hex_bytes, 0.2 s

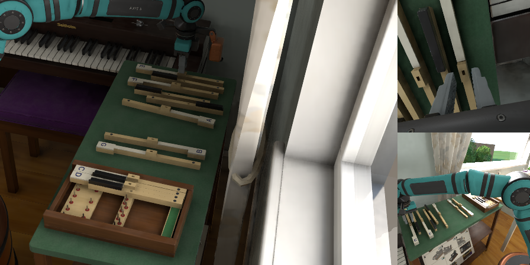R 43 1086 1608, 0 100 0, 18 0 98, 24. Camera 1137, 6 65 76, 100 -9 0

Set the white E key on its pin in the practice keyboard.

7F87F687A800800800C71
